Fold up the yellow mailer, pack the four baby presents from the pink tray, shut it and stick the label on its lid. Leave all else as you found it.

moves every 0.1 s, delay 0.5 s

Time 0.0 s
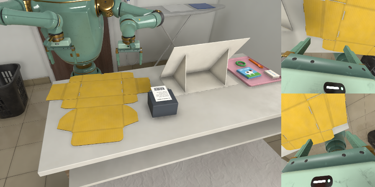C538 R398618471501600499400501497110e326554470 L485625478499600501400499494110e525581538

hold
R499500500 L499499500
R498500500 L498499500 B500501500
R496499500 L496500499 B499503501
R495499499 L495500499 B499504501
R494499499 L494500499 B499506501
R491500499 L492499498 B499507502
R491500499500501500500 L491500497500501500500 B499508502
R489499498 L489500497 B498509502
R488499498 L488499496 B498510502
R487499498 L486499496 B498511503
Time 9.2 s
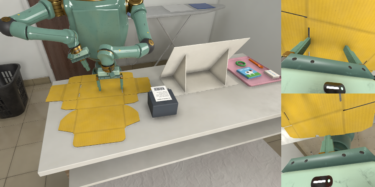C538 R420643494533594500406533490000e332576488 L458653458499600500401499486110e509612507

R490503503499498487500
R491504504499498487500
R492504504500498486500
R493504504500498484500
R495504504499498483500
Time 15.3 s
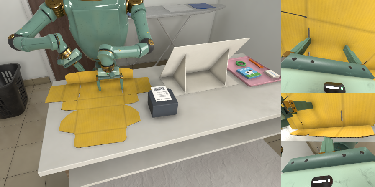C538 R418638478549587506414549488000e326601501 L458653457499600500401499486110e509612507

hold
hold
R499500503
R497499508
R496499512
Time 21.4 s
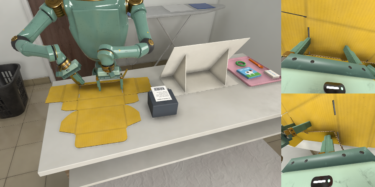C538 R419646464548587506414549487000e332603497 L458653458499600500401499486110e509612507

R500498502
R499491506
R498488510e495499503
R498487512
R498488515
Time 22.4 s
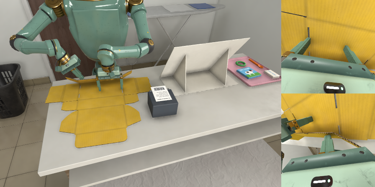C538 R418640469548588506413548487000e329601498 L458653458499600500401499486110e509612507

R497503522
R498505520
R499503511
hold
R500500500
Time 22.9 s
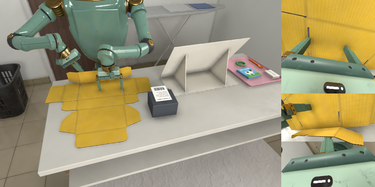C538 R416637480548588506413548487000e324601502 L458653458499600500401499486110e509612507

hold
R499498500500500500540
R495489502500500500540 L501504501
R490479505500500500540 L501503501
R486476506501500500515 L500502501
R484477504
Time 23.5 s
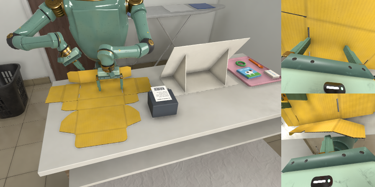C538 R415639486548588506413548487000e322601504 L458653458499600500401499486110e509612507

R482482501502503501500 L495502501
R478487498503507502500 L489502502
R473490494504509502500 L484502502
R468491490505509502500 L482502502
R465492485505509502500 L479502502
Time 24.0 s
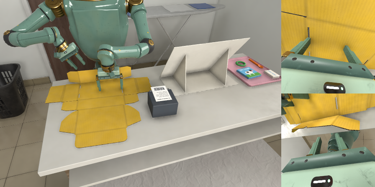C538 R410630487548587506414549487046e317595506 L458653458499600500401499486110e509612507

R464493481505510502500 L478502503
R463495479505510502500 L478502503
R463497478504509502500 L478502503
R465498478504508502500 L480502502
R467499478504507502500 L482502502
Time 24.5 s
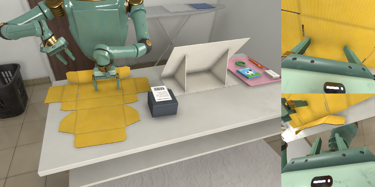C538 R396623484546589505411546503046e307587514 L451653458499600501401499486110e503611505

R469500477503506502500 L484502501
R473500479502506502500 L487502501
R484500488
R495500496 L498502501
hold
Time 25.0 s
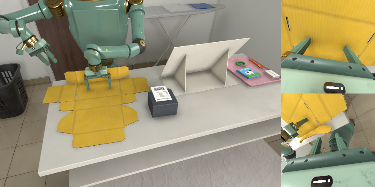C538 R376620472544590505412542522046e302580520 L440653460499600501401499486110e495610503

hold
hold
R502500501501500499500
R504499501501501498500
R507498501501502496500
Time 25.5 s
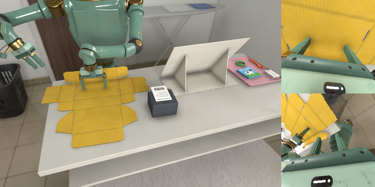C538 R366620465543590505413540529046e302579520 L435653460499600500401499486110e492610503

R510496501502503494500
R513495501503504492500
R516493501504505490500
R520491501505506488500
R522488500506507485500
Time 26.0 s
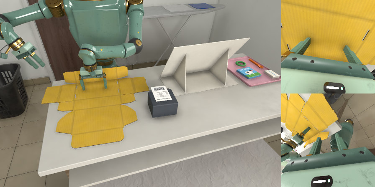C538 R368620465546589505415542531046e302580520 L435653460499600500401499486110e492610503

R523485500507509483500e500503502
R524481498509511482500e499501502
R525477497511513480500e500504502
R524473494513514478500e500506503
R522470491516515476500e501506503
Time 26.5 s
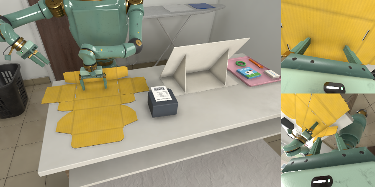C538 R378615465564577507429555543046e303583520 L435653460499600500401499486110e492610503

R518467487518517475500e501506503 Le498503503
R514465482521518474500e500507503
R508463478524519473500e500508503
R501464473527520472500e500508505
R494466468529520470500e501508505
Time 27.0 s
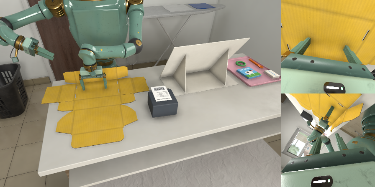C538 R390604463587549503462563568046e303584521 L435653460499600500401499486110e492610503

R486471463532521470500e501508505
R478480459535521470500e500509506
R472489458537520468500e500509506
R466499457539519468500
R462511459542519468500
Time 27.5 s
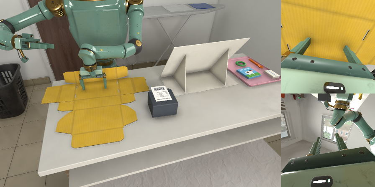C538 R394585451598505481517530594046e303588522 L435653460499600500401499486110e491610503

R460523463543518467500
R461534469544517467500
R463544476544517468500
R467553486545516468500
R473559495545514468500e501508509
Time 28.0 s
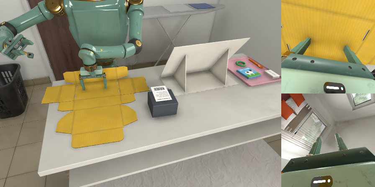C538 R377580426574481435542437566046e304593526 L435653460499600501401499486110e491610503

R478560504544513469500e502510508
R484560513544513469500e501510508
R488556518543514467500e502509508
R491549521542515465500e503509508
R493542524541515464500e503509507
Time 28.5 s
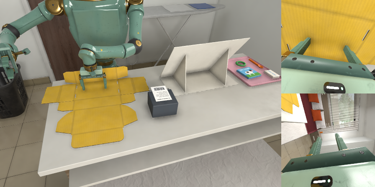C538 R358605416546512412494402484046e304597530 L435653460499600501401499486110e491610504

R495536526539515464500e503510507
R498528526537516464500e503510508
R501521526535515466500e503508507
R504514526533512468500e503508507
R504508525530511470500e503507507
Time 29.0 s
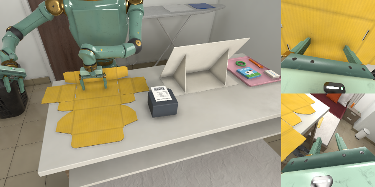C538 R351635426547550427433466434046e305602534 L435653460499600501401499486110e491610504

R504503523527509472500e502507507
R504499520524508475500e502506506
R503497518522506477500e502506506
R502495516519505479500e503505505
R502494514516504482500e502504505
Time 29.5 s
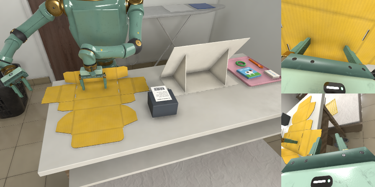C538 R352645441566555449425553461046e306607539 L435653460499600501401499486110e491610504

R501493511514503485500e502503504
R500494509511502488500e502504503
R500494507508501490500e501503502
R500496505506501492500e501502501
R500497503504501495500e501501501
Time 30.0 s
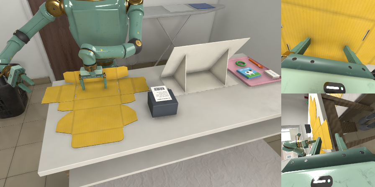C538 R354643451581542460453588498046e307610543 L435653460499600501401499486110e491610504

R500498502
hold
hold
R502509499498500496500
R506519498497500491500
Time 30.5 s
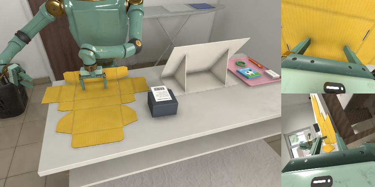C538 R354641455587533463470594513046e308611545 L435653460499600501401499486110e491610504

R510523497495500488500
R514522496494500487500e534534491
R518518496494500486500e540534489
R521513495495500486500e538527488
R523507494497500491500e530519491
R524503493e523514495
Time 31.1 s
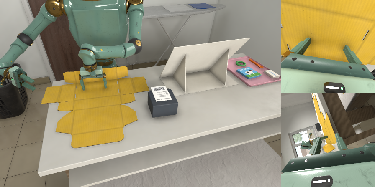C538 R355646454590524462479597510046e315619543 L435653460499600501401499486110e491610504

R523501493e517509497
R521500494
R512500497
hold
hold
